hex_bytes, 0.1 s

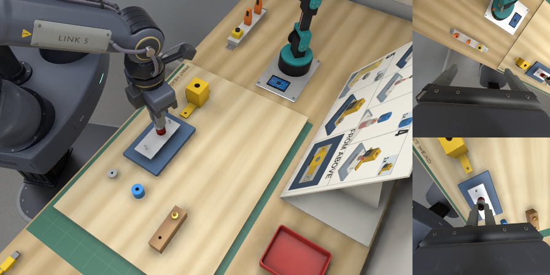R -118 599 443, 0 100 0, 61 0 -79, 13. L 59 438 786, 0 100 0, -19 0 -98, 110. Base. Camera 1459, -2 84 55, 100 2 0

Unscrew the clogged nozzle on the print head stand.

8008008008027FD756FFD800800800800800800000800800800
